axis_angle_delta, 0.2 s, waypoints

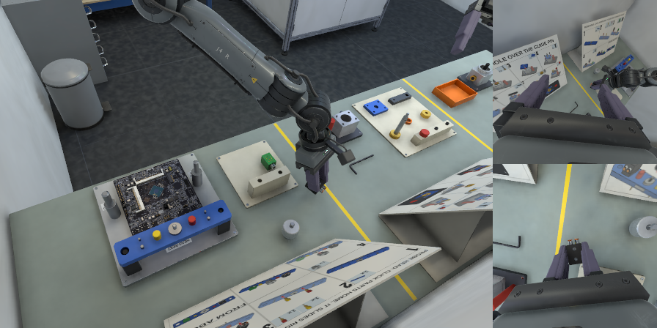R 396 -132 916, 29 10 -95, 18 -98 -5, 27. L 495 107 1239, 32 -68 -66, -84 -53 15, 94. Base. Camera 618 -595 1563, -45 43 -79, 62 78 7

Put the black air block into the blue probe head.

right position: -1.1 -3.1 2.1; rotation: 0.09 0.69 -0.72 26.6; gripper: 0.1
left position: 0.0 0.0 0.0
base: 0.0 0.0 0.0
